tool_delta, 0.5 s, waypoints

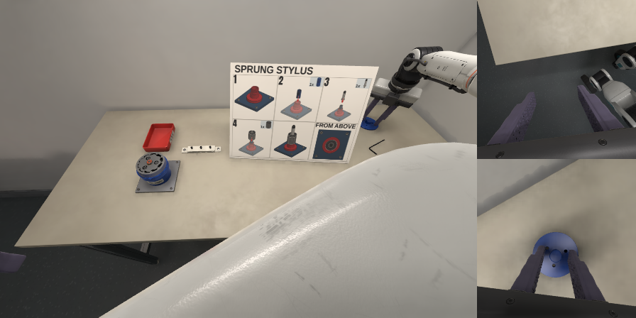R 553 467 557, 11 98 16, 81 0 -58, 42. L -406 316 28, 0 100 0, 100 0 2, 75. Base. Head -30 53. Camera 489, 0 80 60, 100 0 0

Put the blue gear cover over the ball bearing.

R500500498500500500458 B500500500 E500500
